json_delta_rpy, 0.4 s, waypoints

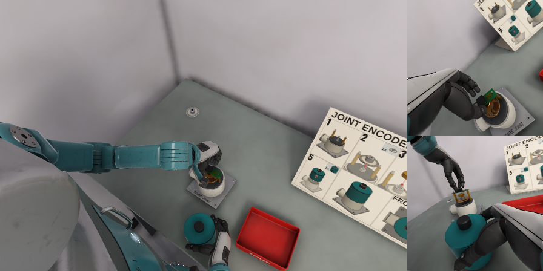R 286 30 49, -15 82 -55, 98 17 -1, 96, tips 16 -11 123, 21 103 125, 5 98 126. L 416 153 141, 0 0 -100, -96 -28 0, 33, tips 15 -23 124, 24 -71 125, 6 -71 125. Base. Camera 189 -201 893, 31 50 -81, 79 -61 -7

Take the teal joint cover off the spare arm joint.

{"right": {"position": {"x": 0.7, "y": -1.2, "z": 17.1}, "rotation": {"roll": 0.0, "pitch": -0.5, "yaw": 0.0}, "thumb": {"thumb_x": 0.0, "thumb_y": -1.0, "thumb_z": 0.0}, "index": {"index_x": 0.0, "index_y": 1.6, "index_z": -0.9}, "middle": {"middle_x": 0.0, "middle_y": 8.0, "middle_z": 0.0}}, "left": {"position": {"x": 0.2, "y": 0.0, "z": -5.5}, "rotation": {"roll": 0.0, "pitch": -0.1, "yaw": 0.0}, "thumb": {"thumb_x": 0.1, "thumb_y": 0.4, "thumb_z": 0.0}, "index": {"index_x": 0.0, "index_y": -0.2, "index_z": 0.0}, "middle": {"middle_x": 0.1, "middle_y": 0.4, "middle_z": 0.0}}, "base": {"forward": -0.2, "left": -0.1, "turn_left": 0.0}}
